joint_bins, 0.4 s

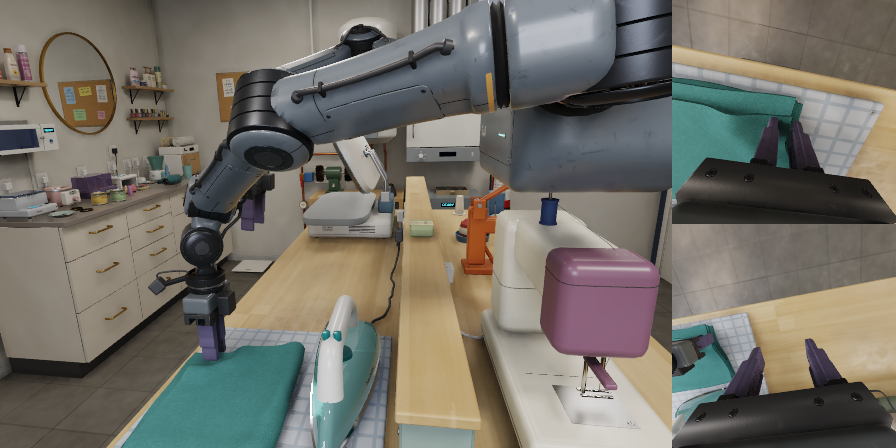R joints 112 35 -125 92 -64 13 -35, 560 -255 224, 9 0 -100, 0 -100 0, 58. L joints 82 -11 -125 44 -60 18 -28, 563 -12 39, 0 0 -100, 0 -100 0, 19. Torso joints 628. Base. Camera 210 637 452, 17 -95 -25, -99 -16 -3

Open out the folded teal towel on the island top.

128 128 128 128 128 128 128 157 128 128 128 129 128 128 128 0 128 128 128 128
